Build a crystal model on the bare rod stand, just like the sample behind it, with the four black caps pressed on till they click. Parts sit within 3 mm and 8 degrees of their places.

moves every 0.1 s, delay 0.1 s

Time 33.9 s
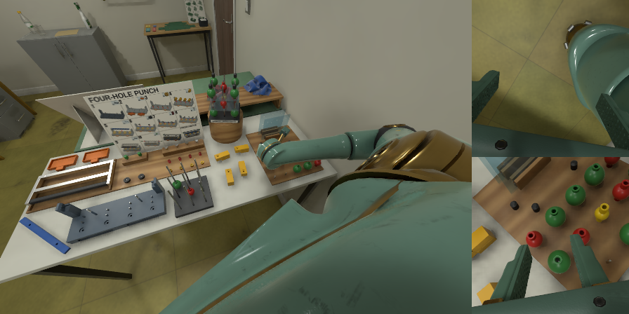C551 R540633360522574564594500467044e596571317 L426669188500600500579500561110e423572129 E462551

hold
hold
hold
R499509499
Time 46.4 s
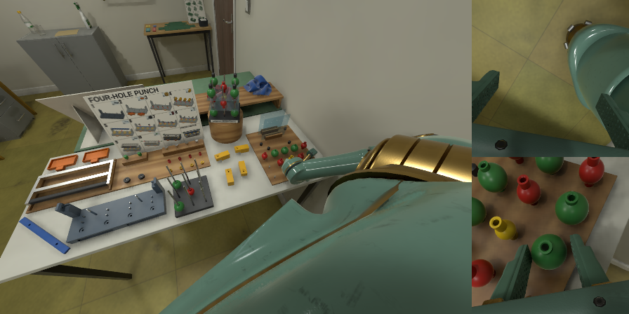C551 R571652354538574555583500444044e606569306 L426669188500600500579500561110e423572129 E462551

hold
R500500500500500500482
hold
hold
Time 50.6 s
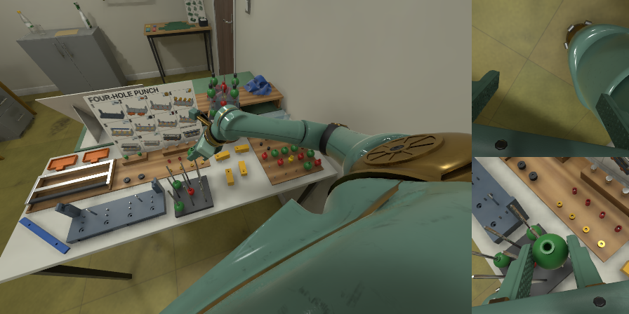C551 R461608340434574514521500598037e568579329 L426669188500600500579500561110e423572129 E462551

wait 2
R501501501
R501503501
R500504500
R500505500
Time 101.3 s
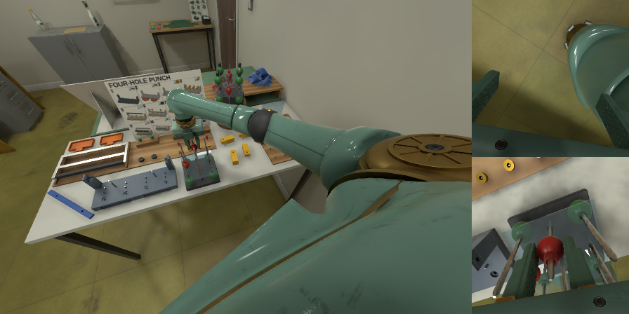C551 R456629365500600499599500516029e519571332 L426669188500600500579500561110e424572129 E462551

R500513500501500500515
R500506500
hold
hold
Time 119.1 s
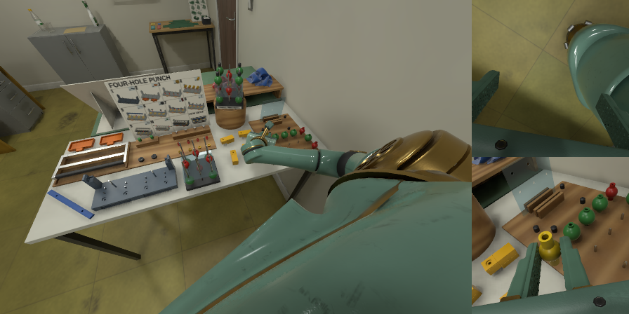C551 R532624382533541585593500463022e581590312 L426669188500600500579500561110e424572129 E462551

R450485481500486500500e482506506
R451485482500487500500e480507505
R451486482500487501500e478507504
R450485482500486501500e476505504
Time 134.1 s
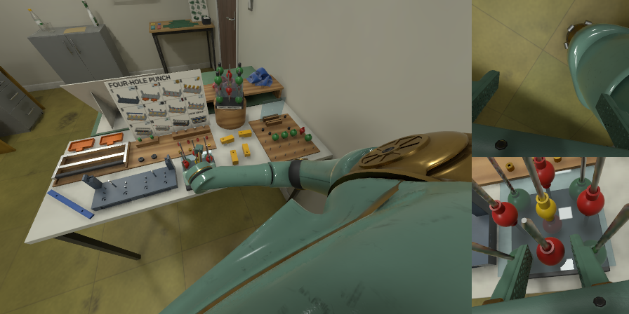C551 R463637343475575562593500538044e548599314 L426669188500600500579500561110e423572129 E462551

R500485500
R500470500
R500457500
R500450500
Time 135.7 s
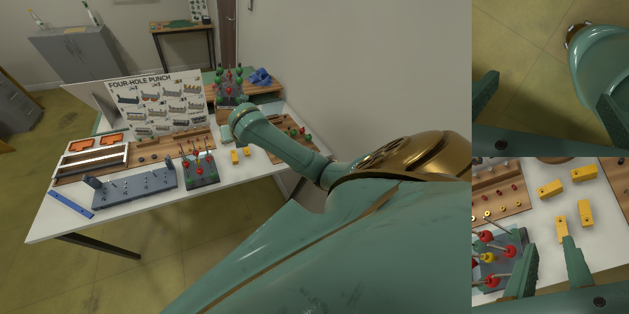C551 R501602355486579560598502520028e566598311 L426669188500600500579500561110e423572129 E462551

R512501507
R504500502500501500503
hold
R500500500500500499496
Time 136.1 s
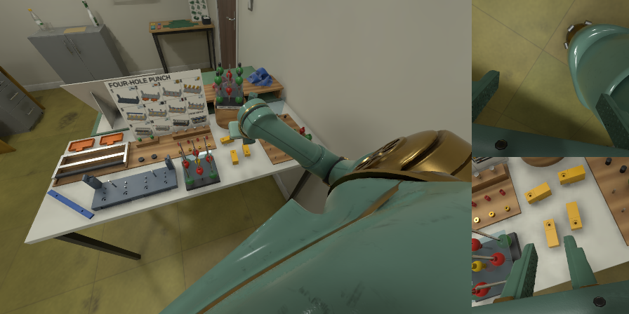C551 R505602358488579560598502517031e573596311 L426669188500600500579500561110e423572129 E462551

hold
R500500500500500500500
hold
hold
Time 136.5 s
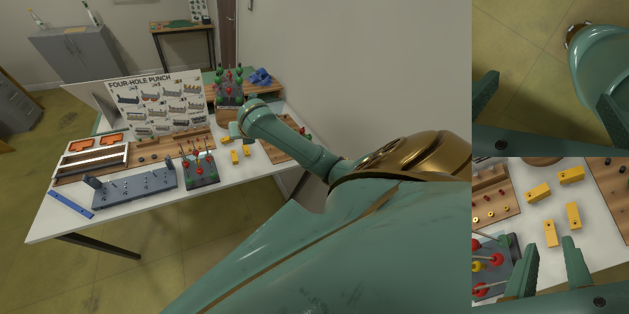C551 R505602358488579560599502517027e572596312 L426669188500600500579500561110e423572129 E462551

hold
B501497504
B502488516
B505477533
B509466548
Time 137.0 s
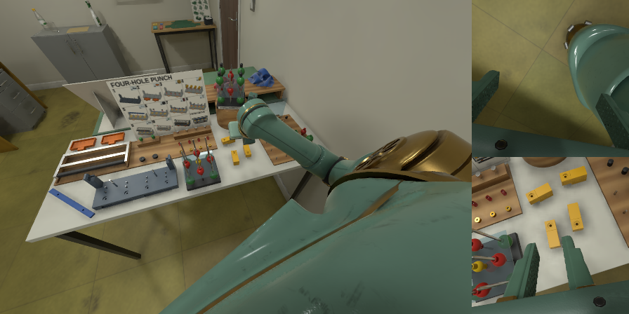C551 R506602358488579560599502517027e573596312 L426669188500600500579500561110e424572129 E462551

B511458560
B512454566
B513454566
B512457562
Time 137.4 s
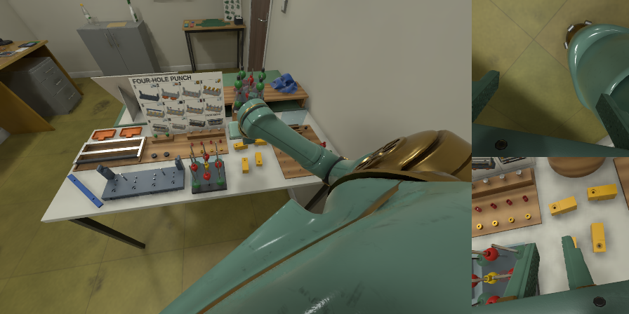C551 R505602358488579560599502517027e572596311 L426669188500600500579500561110e423572129 E462551

B509464552
R499499499 B506474537
B503486520
hold
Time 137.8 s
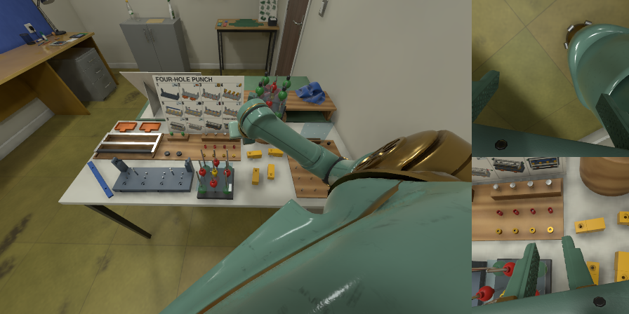C551 R505603358488580559599502517027e572596311 L425669187500600500579500561110e423572128 E462551

hold
hold
hold
hold
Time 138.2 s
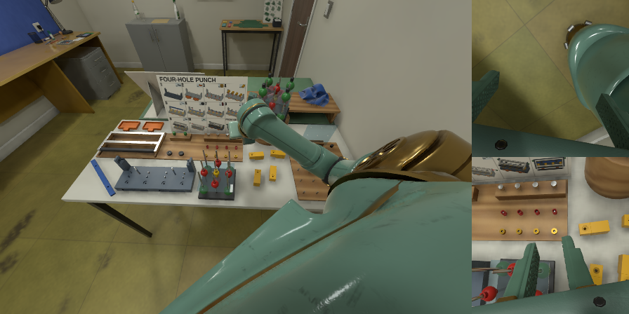C551 R505602358488579560599502517027e572596312 L426669188500600500579500561110e424572129 E462551

hold
R502500500500501500503
R511501500498505500500
R522502501496510499495
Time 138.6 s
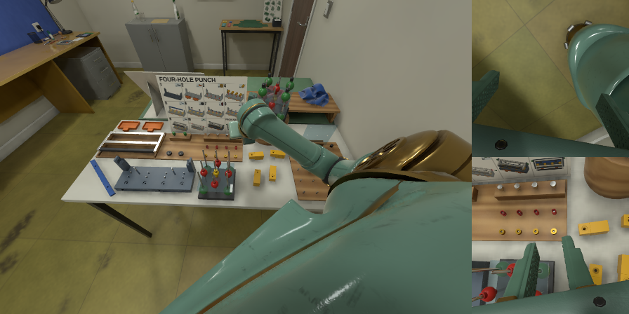C551 R506602358488579560599502517030e573596312 L426669188500600500579500561110e424572129 E462551

R532503501495514499500
R538504501494517500500e520492497
R541505501494518500500e531478505
R541505502493519500497e539465511
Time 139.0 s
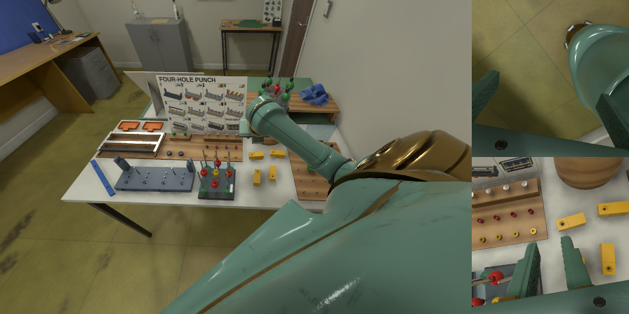C551 R518604358499584555600502498025e578594310 L426669188500600500579500561110e424572129 E462551

R541505502493519501500e540458511
R540504502493518501500e535462505
R539504503493518501500e527473498
R537504504493518502497e520483493
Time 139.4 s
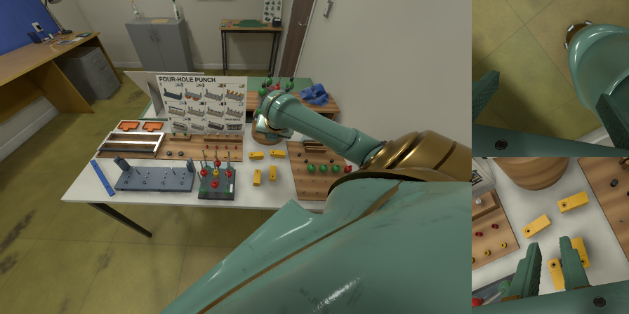C551 R535606359512589545596502470022e594579313 L426669188500600500579500561110e423572129 E462551

R536504506494519503507e516489491
R535504508494518503500e513492491
R535504510494518503500e509495492
R533504511494518503500e507497494
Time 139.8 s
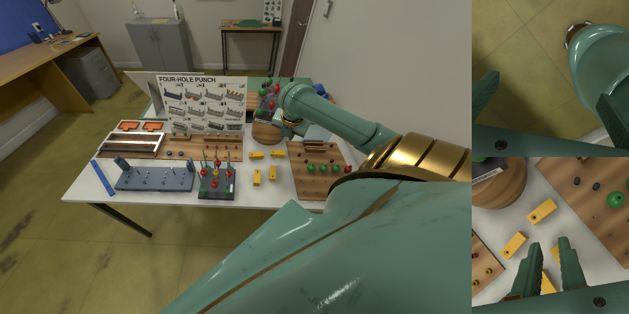C551 R551608361518593532584502446019e601574309 L426669188500600500579500561110e423572129 E462551

R531505513495518503500e504498496
R530504515496518504500e501498499
R529504517496519504500e500498501
R528504519496518504500e498498505
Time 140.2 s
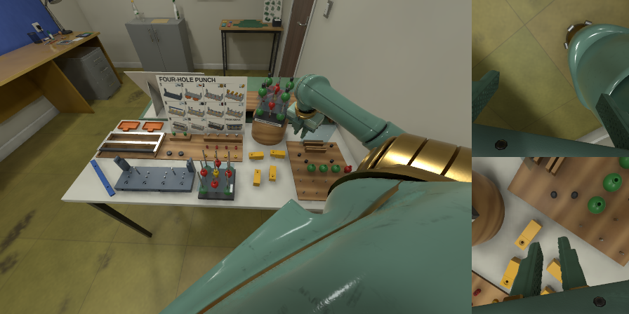C551 R565610367519596519566501425019e603574306 L426669188500600500579500561110e423572129 E462551

R527504521496518505500e497498507
R526504522497518505500e495498508
R526503524498518505500e493498510
R525503525498518506500
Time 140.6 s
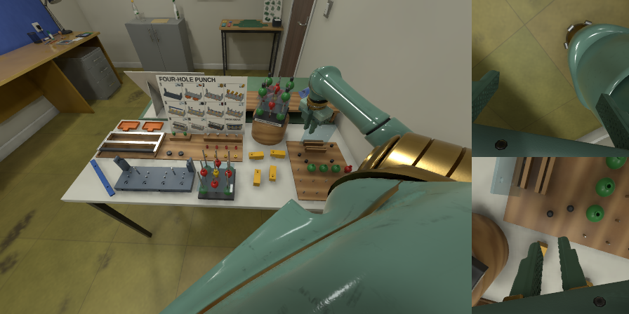C551 R576612375515598508543500410019e602572309 L426669188500600500579500561110e423572129 E462551

R524503526498518506500
R523503527499518506500
R523503529500518506500
R521502528500516505500
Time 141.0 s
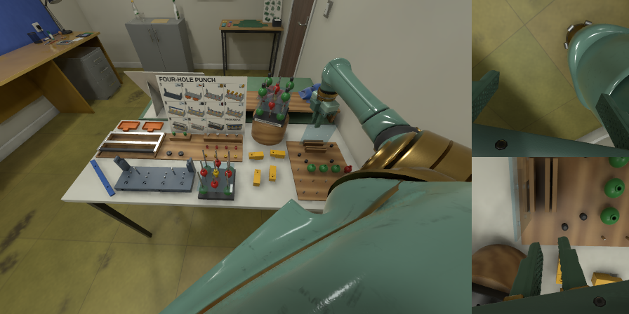C551 R587613386507600501517500401019e598570316 L426669188500600500579500561110e423572129 E462551

R516502522501513504500
R511501515501509502500
R505501508501504501500
R501500503501501500500
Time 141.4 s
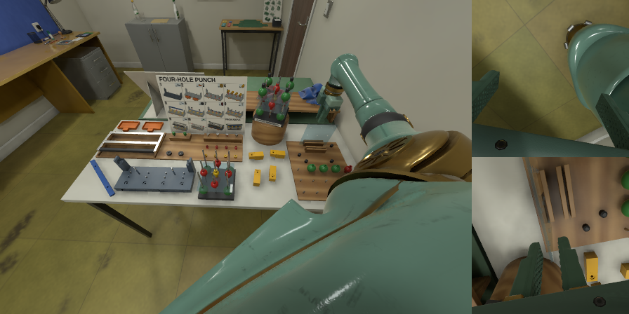C551 R595615395500600499496499400019e591566324 L426669188500600500579500561110e423572129 E462551

hold
R500499500
hold
hold
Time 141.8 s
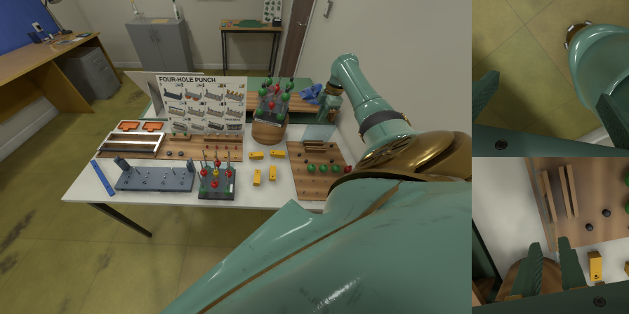C551 R595615396500600500495500400019e591566324 L426669188500600500579500561110e423572129 E462551

hold
R500499501
hold
hold
hold
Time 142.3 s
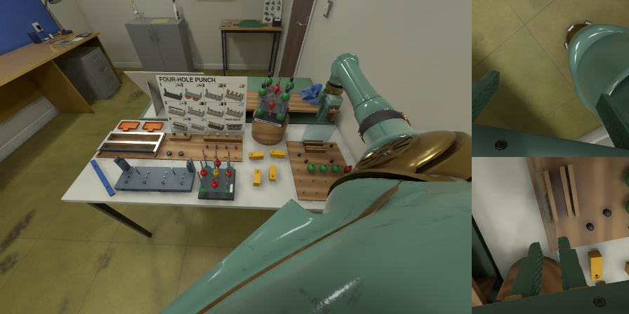C551 R595614396500600500496500400019e591566325 L426669188500600500579500561110e423572129 E462551

R499508499
R499517498
R499522499
R500522500
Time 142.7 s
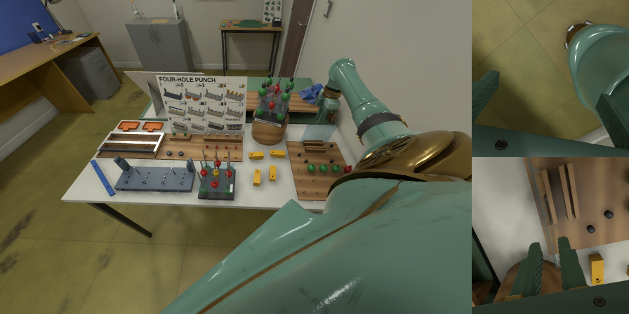C551 R594619396500600500496500400019e590567324 L426669188500600500579500561110e423572129 E462551

R500520500
R500515500
R500508500
hold
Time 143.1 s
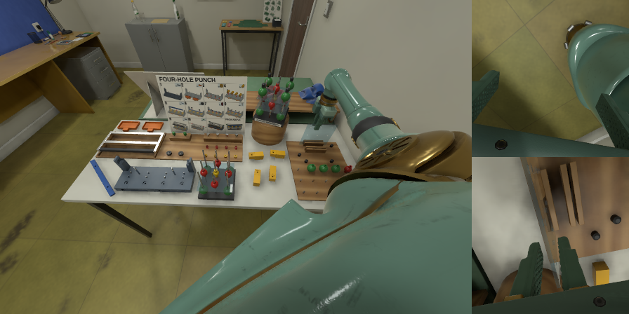C551 R594627396500600500496500400019e588570324 L426669188500600500579500561110e423572129 E462551

R500501500
hold
hold
R500500500500500500481
hold
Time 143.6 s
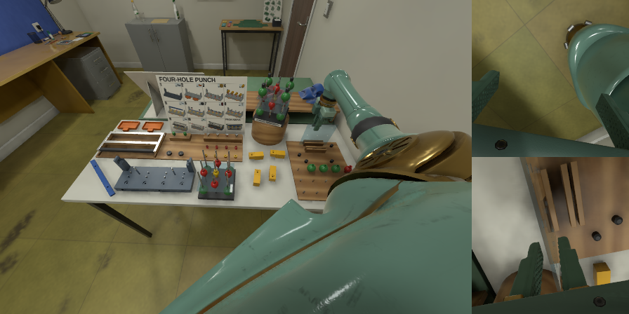C551 R594628396500600500496500400019e588570324 L426669188500600500579500561110e423572129 E462551

hold
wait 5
R500500499
hold
hold
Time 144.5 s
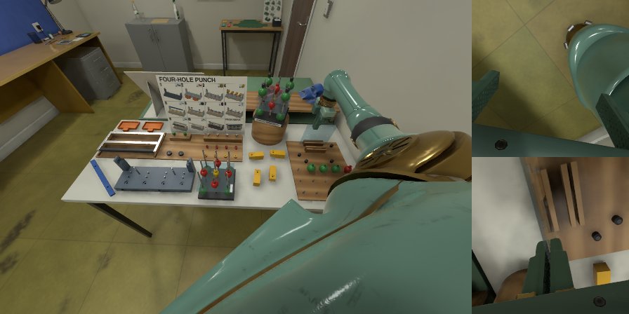C551 R594628396500600500495500400003e588570324 L426669188500600500579500561110e423572129 E462551

hold
R500490499
R500480499
R500474500
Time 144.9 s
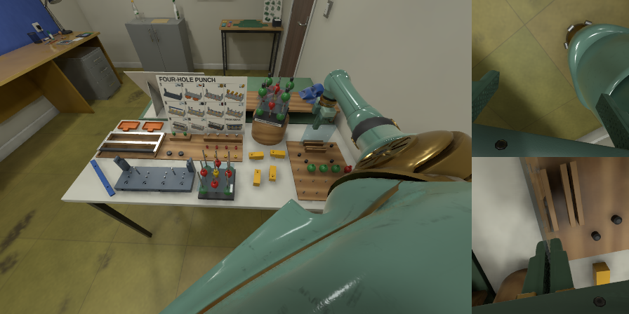C551 R594626396500600500496500400003e589570324 L426669188500600500579500561110e423572129 E462551

R498472499501500500500
R488472491504499500500e516502486
R476475482508498500500e522511474
R465485474511497500500e521520466
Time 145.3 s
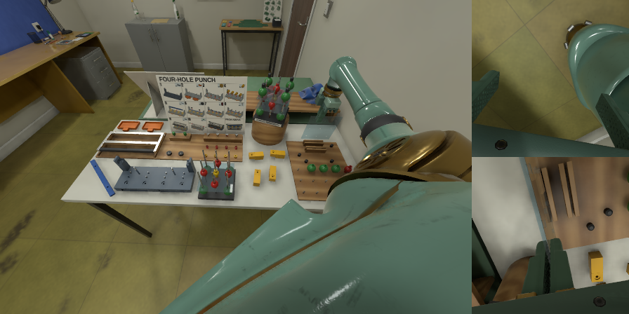C551 R592615395500600503496503400003e593568321 L426669187500600500579500561110e423572128 E462551

R459494469513496500500e515526463
R457499468514497501500e508529464
R457499469514497501500e502528467
R456499470514497501500e497526471
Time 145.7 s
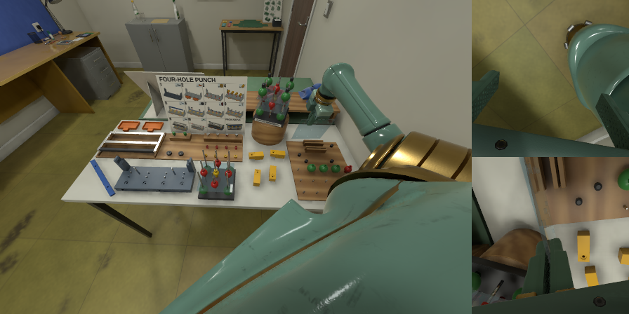C551 R576611383501597523501523403003e600579306 L426669188500600500579500561110e423572129 E462551

R455498471514496501500e494525473
R453498473514496501500e490523477
R451498477515497502500e487522482
R448497483515497502500e483520489
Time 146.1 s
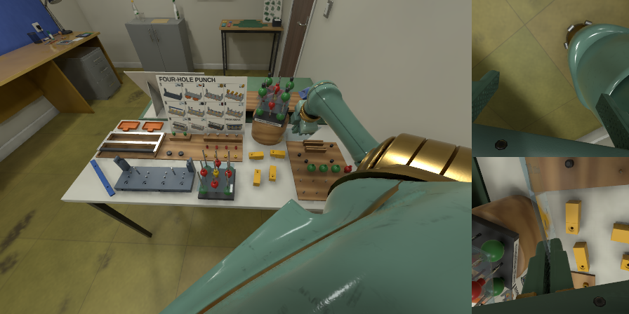C551 R557610371499590543505543410003e597590294 L426669188500600500579500561110e423572129 E462551

R445497489515496502500e478519496
R444496493515496502500e475518501
R444496494514496502500
R445496491514496503500
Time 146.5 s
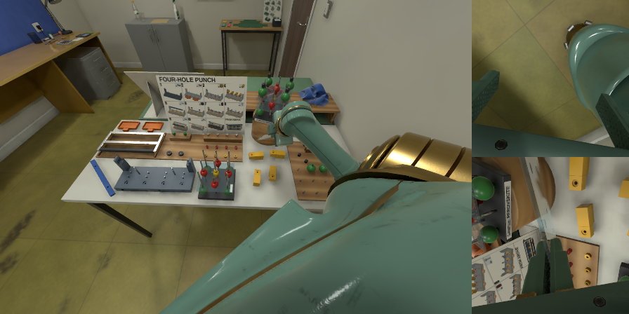C551 R534609366495578562508562422003e588598292 L426669188500600500579500561110e423572129 E462551

R447497486514496503500
R449497481514497502500
R451497478513497502500
R451496476513496503500
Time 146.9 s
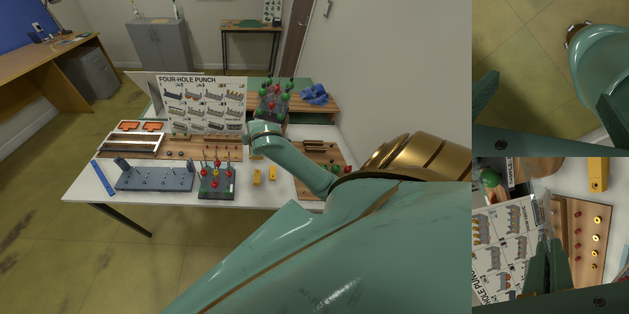C551 R511607360489563577509577437003e576605292 L426669188500600500579500561110e423572129 E462551

R451495474514496503500
R452495474515496503500
R452495475515496503500e474506499
R450495478516496504500e471504503
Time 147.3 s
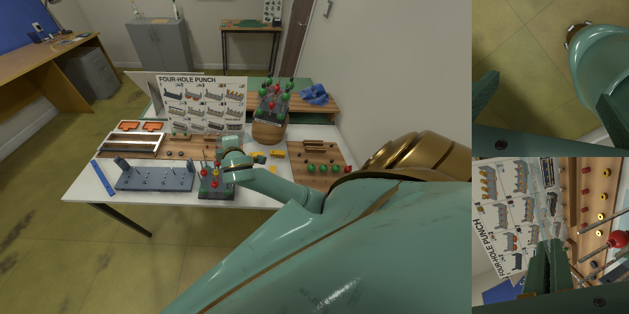C551 R490605349483546587509589455003e564610290 L426669188500600500579500561110e423572129 E462551

R449495482516496504500e468503504
R448495485515496504500e465501505
R447495486515496504500e463499505
R448495488515496504500e461497505
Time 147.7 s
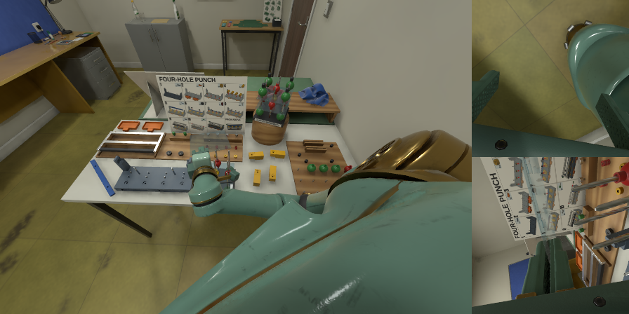C551 R467603341477523594505597477003e549611291 L426669188500600500579500561110e423572129 E462551

R450494490513496504500e461495504
R460495493510497503500e468495503
R473497496507498502500
R487499499
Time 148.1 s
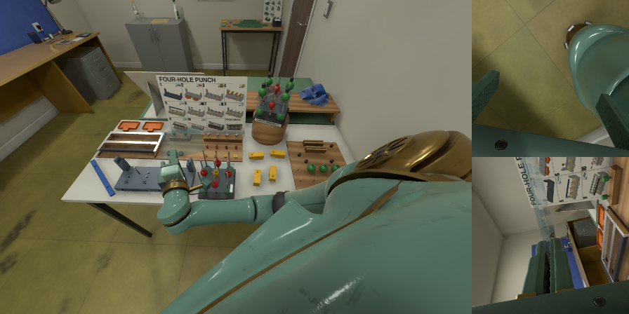C551 R446601336471503596500600497003e533610292 L426669188500600500579500561110e424572129 E462551

hold
hold
hold
hold
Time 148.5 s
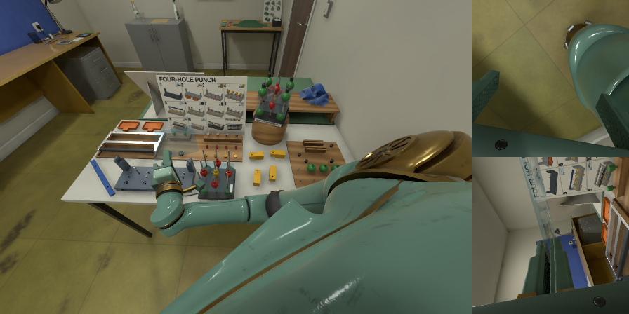C551 R443601336470500596500600500003e530609292 L426669188500600500579500561110e423572129 E462551

R501500500501500500500
B499502496
B496507485
R500499500 B492515470
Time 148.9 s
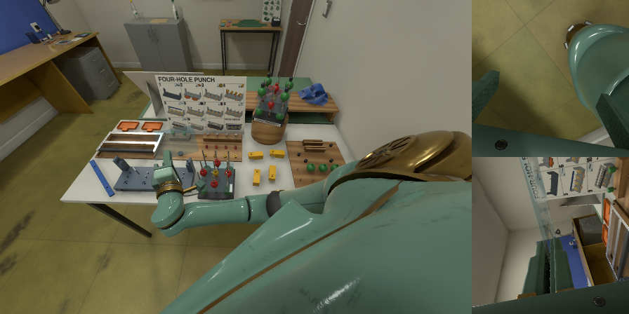C551 R443601336470500596500600500003e530609292 L426669187500600500579500561110e424572128 E462551

B488522456
B486528445
B485532438
B484533436
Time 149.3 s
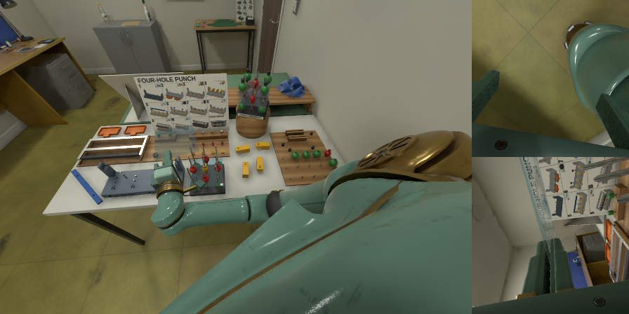C551 R443601336470500596500600500003e530609295 L426669188500600500579500561110e426572129 E462551

B485531439
B487527447
B489520460
R500500501 B493512475
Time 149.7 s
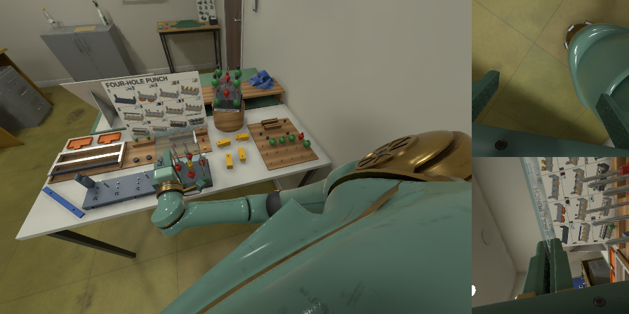C551 R443601336470500595500600500003e530609294 L426669188500600500579500561110e425572129 E462551

hold
hold
hold
hold
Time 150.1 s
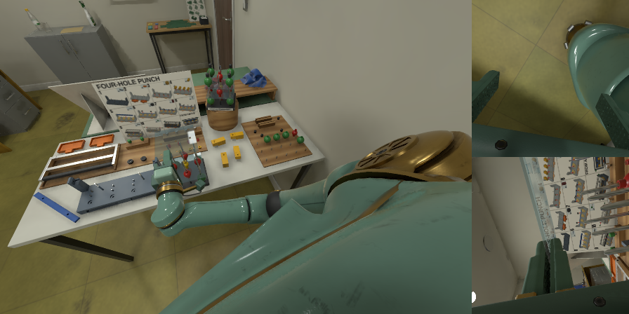C551 R443601336470500596500600500003e531609292 L426669187500600500579500561110e423572128 E462551

R501512499
R501524499
R501526500
R500522500
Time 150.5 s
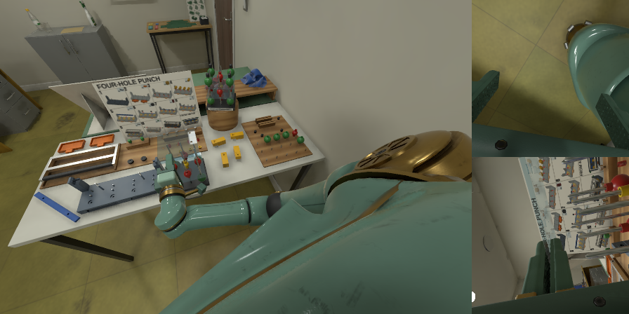C551 R443607336471499596500600501003e531609291 L426669188500600500579500561110e423572129 E462551

R500513499
hold
hold
hold
hold
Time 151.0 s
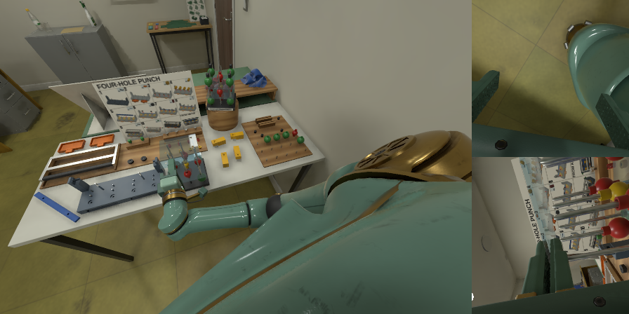C551 R443612336470500596500600500003e531610290 L426669188500600500579500561110e423572129 E462551

hold
R501501501500501500500
R501504501
R501505501
R500505500
R500505500
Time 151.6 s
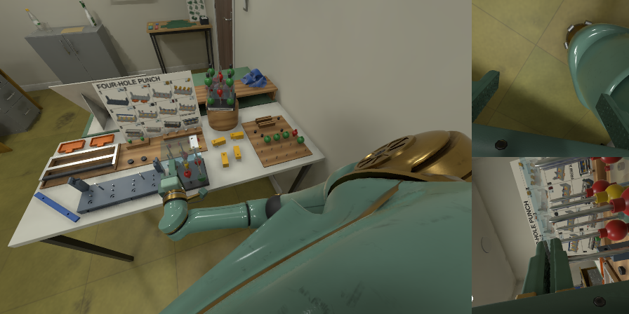C551 R443614336471500596500600500003e531610290 L426669188500600500579500561110e423572129 E462551

R500505500
R500505500
hold
hold
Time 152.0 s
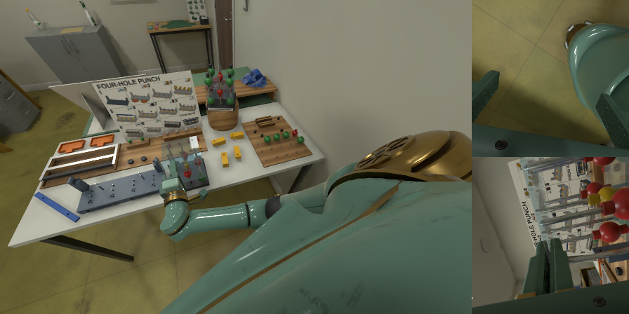C551 R443616337471500596500600500003e531610289 L426669188500600500579500561110e423572129 E462551

hold
R500509499
R500520499
R500523500
